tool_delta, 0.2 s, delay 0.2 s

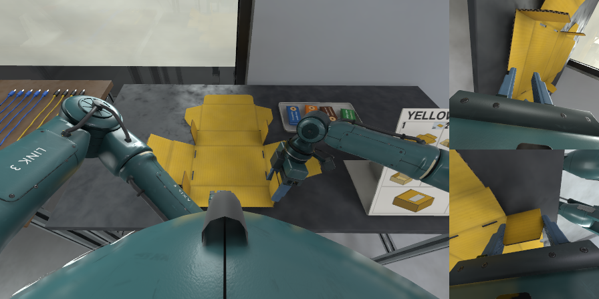R 140 512 271, -28 94 -22, 0 -23 -97, 66. L -10 492 218, -1 69 73, 1 -73 69, 30. Base. Head 0 52. Camera 564, 0 78 62, 100 0 0

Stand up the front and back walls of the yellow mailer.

R497484492467501510490 L500500500 E501500
